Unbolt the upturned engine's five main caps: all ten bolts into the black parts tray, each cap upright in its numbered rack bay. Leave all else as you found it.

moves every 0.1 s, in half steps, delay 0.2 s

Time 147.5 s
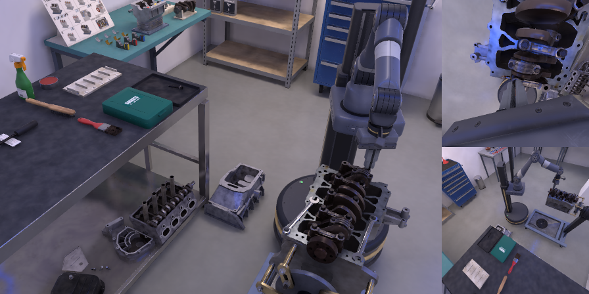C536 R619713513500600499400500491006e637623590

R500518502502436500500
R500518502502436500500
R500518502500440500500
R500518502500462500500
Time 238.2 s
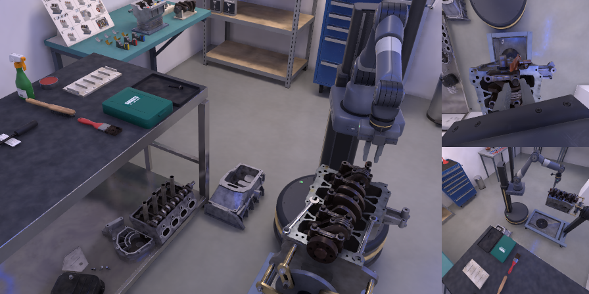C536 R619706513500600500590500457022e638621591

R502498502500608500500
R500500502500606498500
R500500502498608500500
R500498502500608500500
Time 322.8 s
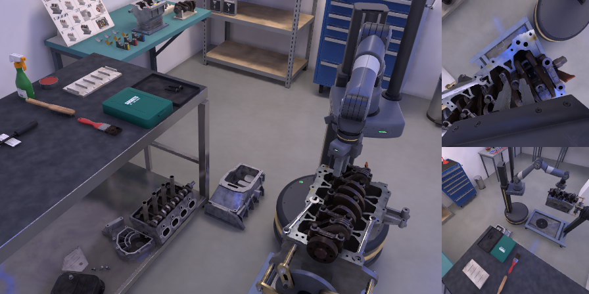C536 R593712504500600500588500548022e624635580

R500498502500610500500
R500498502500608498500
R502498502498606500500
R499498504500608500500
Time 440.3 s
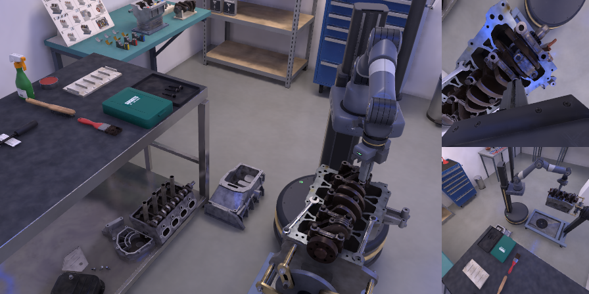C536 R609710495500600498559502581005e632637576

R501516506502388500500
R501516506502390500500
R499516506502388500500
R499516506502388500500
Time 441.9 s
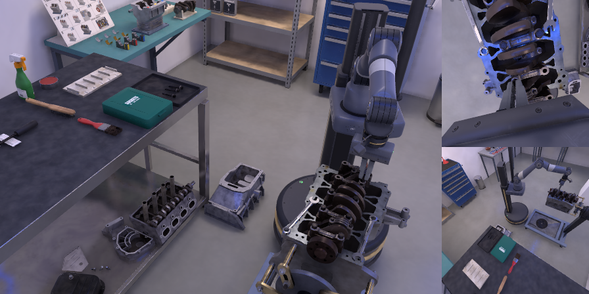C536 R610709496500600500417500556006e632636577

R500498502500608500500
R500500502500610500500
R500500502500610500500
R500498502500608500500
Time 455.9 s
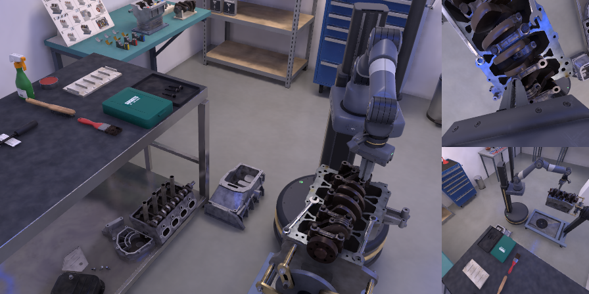C536 R610709495500600499416500555005e632637576

hold
hold
R499502504
R499490504
R499488504500514500500
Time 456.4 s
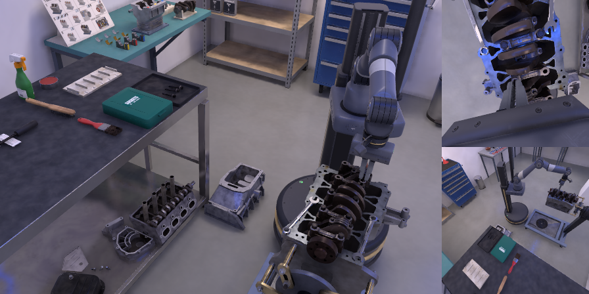C536 R610709495500600499411500545005e632637576

R499492504500534500500
R500498502500566500500
R500498502500594500500
R500498502498608500500
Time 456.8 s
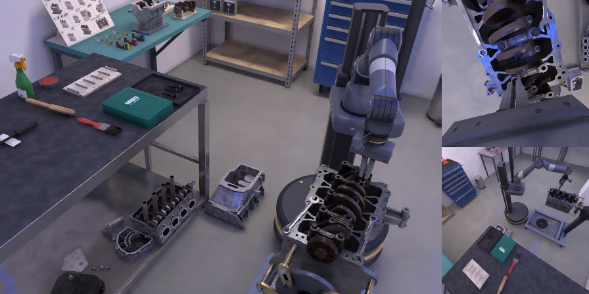C536 R609708496500600500420500560006e632637576

R500498502498608500500
R500498502500608500500
R500500502500610500500
R500500502500610500500
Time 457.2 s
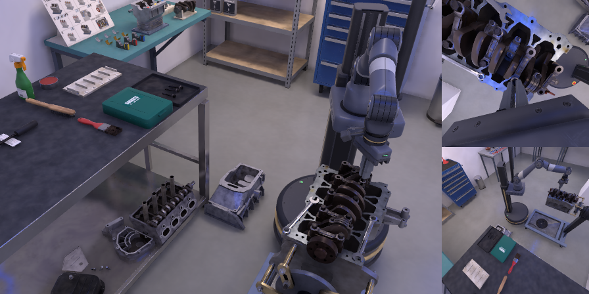C536 R609708496500600499487500599006e632636577

R501498504500610500500
R500498502500610500500
R500498502500610500500
R500500502500610498500
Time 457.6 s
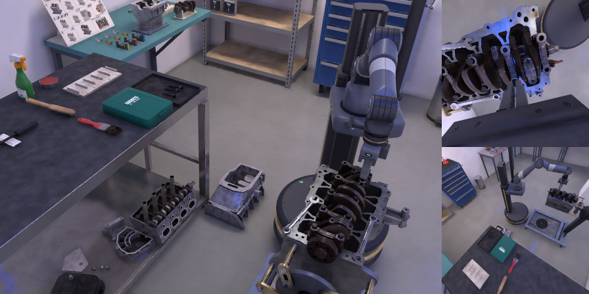C536 R610708496499600500564500577006e632636577

R500500502498610500500
R500498502498610500500
R500498502500610500500
R500500502500608500500
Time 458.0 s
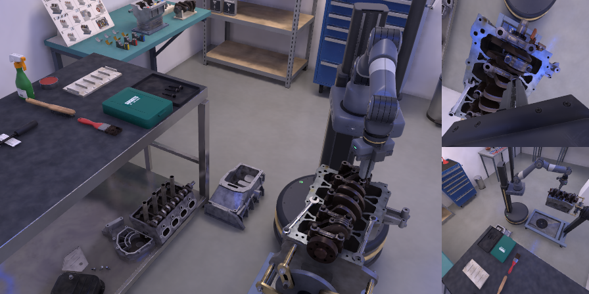C536 R610708496500600500600500505006e632636577

R500500502500610500500
R500496502498608500500
R500498502498610500500
R502498502500610498500
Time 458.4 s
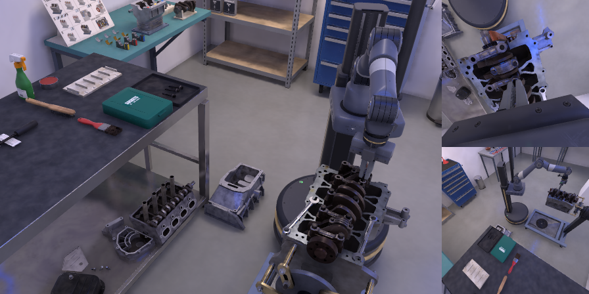C536 R610708496500600500572500431006e632636577

R502498502500610498500
R500498502500608500500
R500498502500608500500
R500500502500608500500
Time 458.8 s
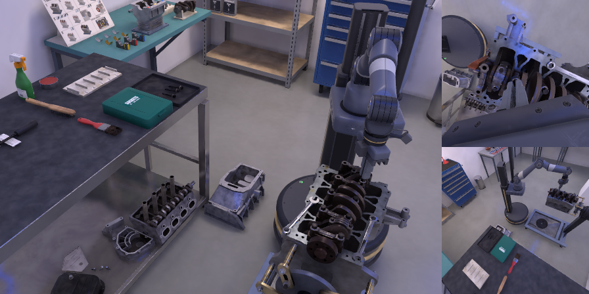C536 R610708495500600500498500400006e632637576

R500500502498612500500
R500498502498610500500
R500496502500610500500
R500500502500610500500
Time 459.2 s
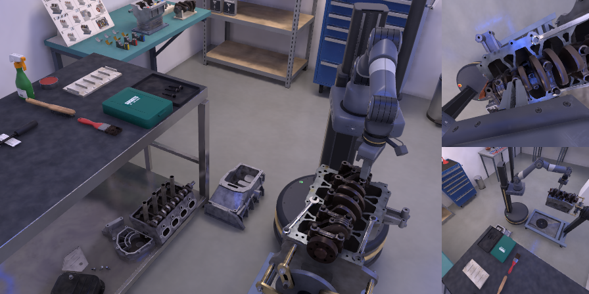C536 R610708495500600499420500440006e632636577

R499502504500600500500
R499502504500564500500
R500508502500524500500
R500514502
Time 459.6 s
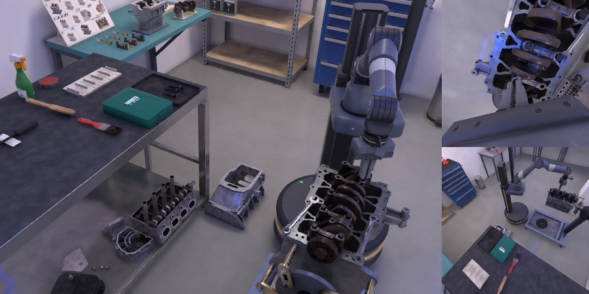C536 R610708496500600500400500502006e632636577

R500514502
R500514502
hold
hold
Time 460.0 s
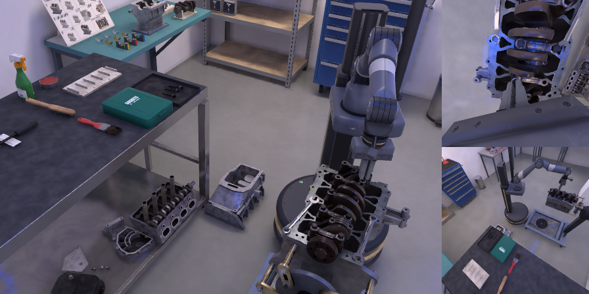C536 R609709496500600499400500506006e632637576

R500514502502484500500
R500514502502464500500
R500514502500432500500
R500514502500404500500
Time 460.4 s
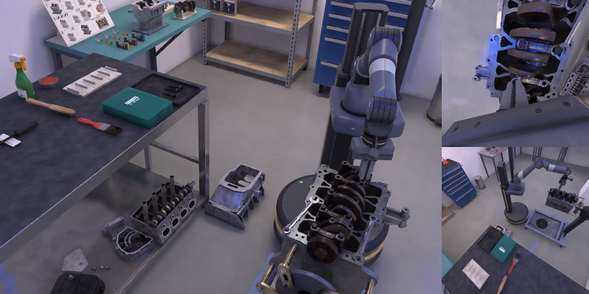C536 R609709496500600500400500494006e632637576

R500516502502392500500
R502516502502388500500
R502516500502386500500
R502516500502388500500
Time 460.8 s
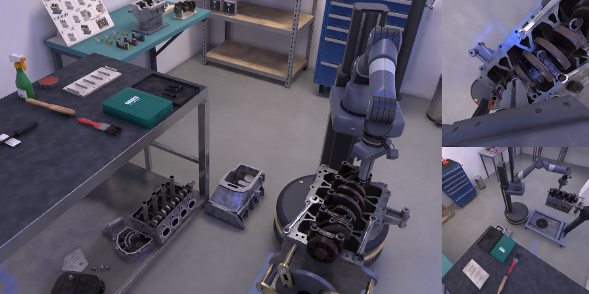C536 R609709496500600499431499428005e632637576

R502516500500388500500
R502514500500388498500
R504514503502388498500
R504514503502388500500
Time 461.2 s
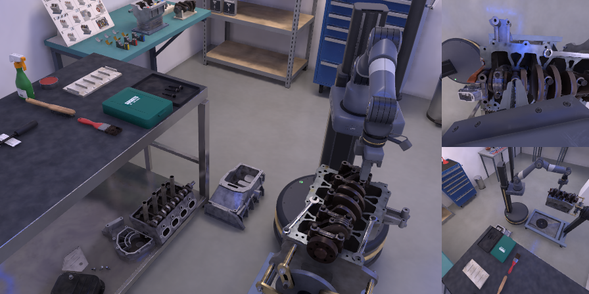C536 R609709495500600499505499400006e632637576

R504514503502390500500
R504514503502388500500
R503514504502388498500
R505514505502388498500
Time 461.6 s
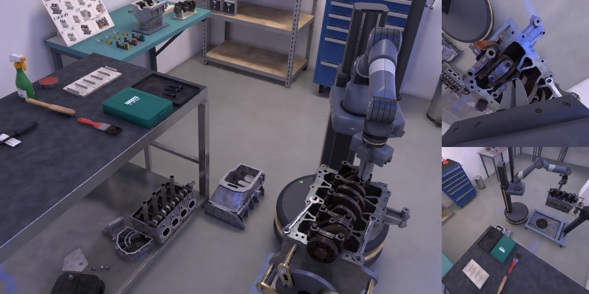C536 R609709495499600499577500436006e632637576

R505514505502390500500
R503514506502388500500
R503514506502388500500
R503514506504388501500
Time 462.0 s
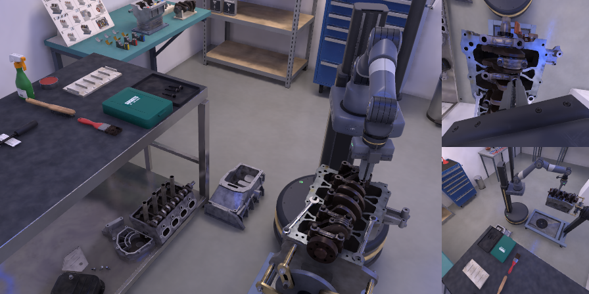C536 R609709495499600499599501512005e632637576

R503514506504388501500
R503514508504388501500
R501514506502390500500
R501514506502390500500
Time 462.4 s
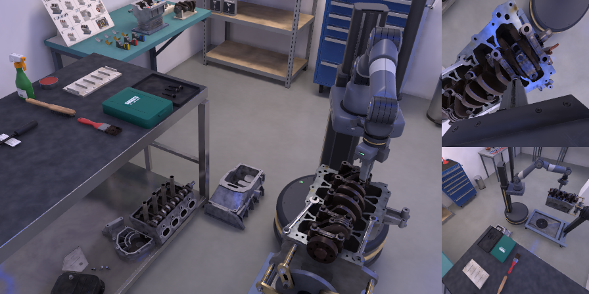C536 R610709495499600499550501587005e632637576

R501514506502388500500
R499514504504388501500
R499514504504388501500
R499514504502390500500
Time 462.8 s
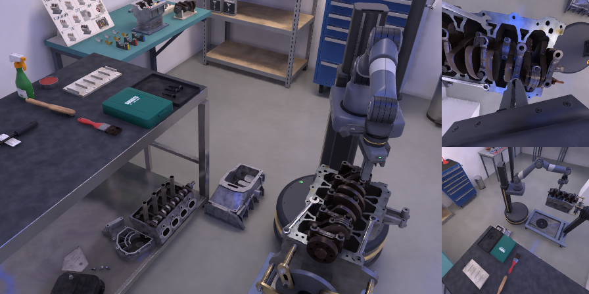C536 R610709495499600499480501598005e632637576

R499514504500388500500
R499514504502396500500
R500514502502434500500
R500514502502474498500
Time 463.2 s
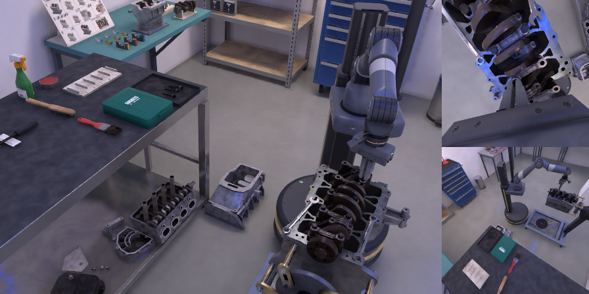C536 R610709496499600499413500549005e632637576

hold
hold
R500502502500500500500
R500492502500502500500
R500490502500514500500
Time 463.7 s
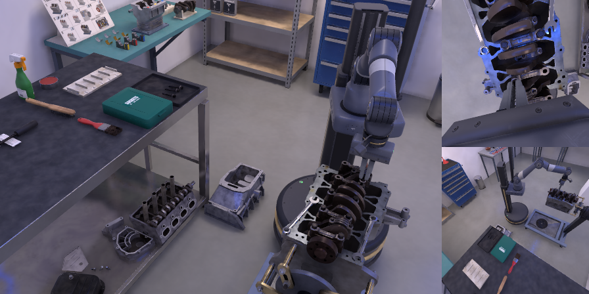C536 R610709496500600500411500545005e632637576

R500492502500534500500
R500496502500566500500
R500498502500594500500
R499498504498606500500
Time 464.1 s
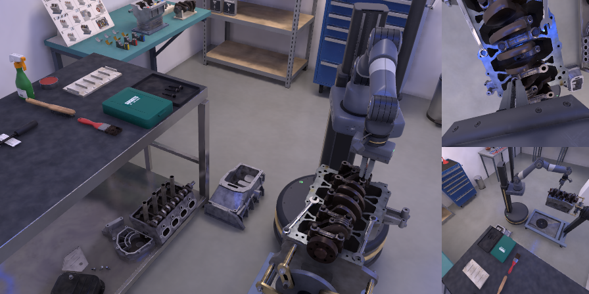C536 R610708495500600500426500567006e632637576

R499498504498610500500
R500498502500610500500
R500500502502610500500
R500500502500608500500
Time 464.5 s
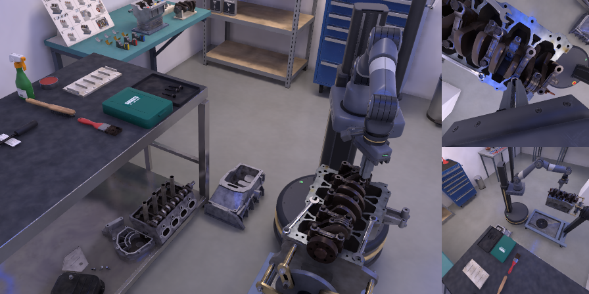C536 R610707496500600499488501599006e632636577

R500498502500610500500
R500498502500610500500
R500500502500610500500
R500498502498610500500
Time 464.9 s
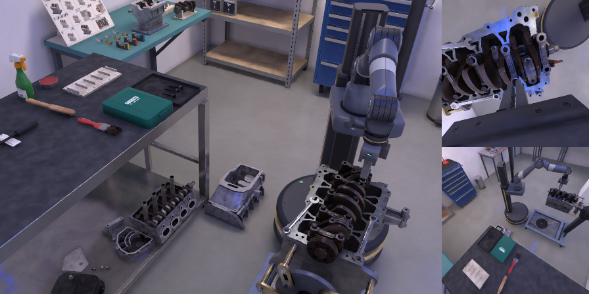C536 R610708496500600500571500570006e632637576

R500498502498610500500
R499498504500608500500
R499498504500610498500
R500498502500610500500
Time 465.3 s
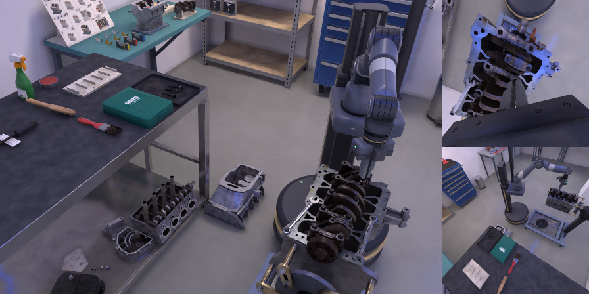C536 R610708496500600500600500506006e632636577

R500500502500610500500
R502500502498608500500
R500498502498612500500
R500496502500612500500
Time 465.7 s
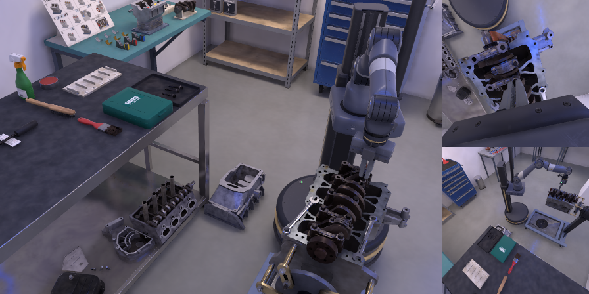C536 R610708496500600500573500431006e632636577

R500500502500608498500
R500500502500610500500
R500498502500612500500
R500498502498610500500
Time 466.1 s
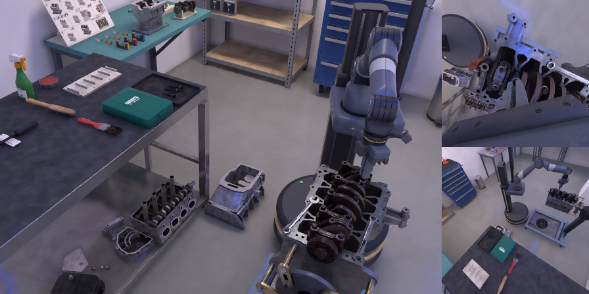C536 R609708496500600500489500401006e632637576

R499498504498608500500
R499498504500610500500
R500498502500610500500
R500500500500610500500
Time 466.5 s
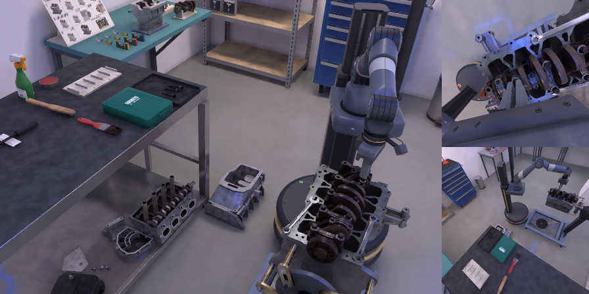C536 R609707496500600500426500433006e632636577

R500498500500600500500
R500504502500564500500
R500508502
R502512502
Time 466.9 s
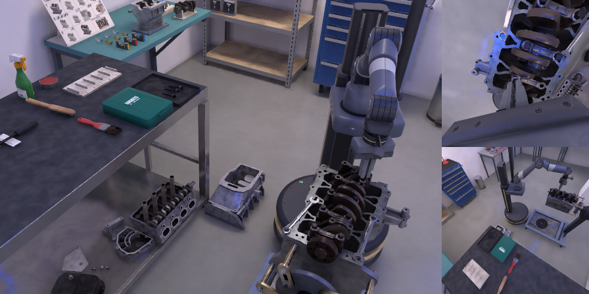C536 R609708496500600500400500505006e632637576

R502514502
R502514502500500500500
hold
hold
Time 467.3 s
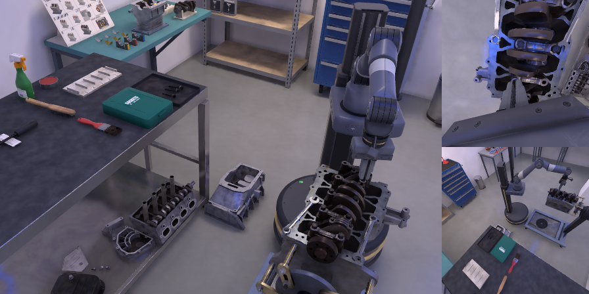C536 R609709495500600499400500506006e632637576

R502514502502484500500
R502514502502462500500
R502514502502432498500
R502514502500404498500
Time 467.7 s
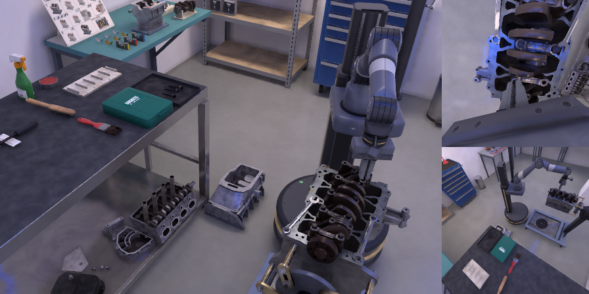C536 R609709495499600499400499499006e632637576

R502514502500392500500
R502514502502390500500
R502514502502388500500
R502514502502386500500
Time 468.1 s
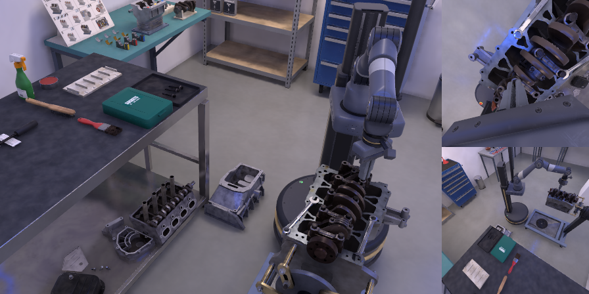C536 R609709495500600499423499436005e632637576

R504514503502388500500
R504516503502390500500
R504516503502390498500
R504516503502388498500
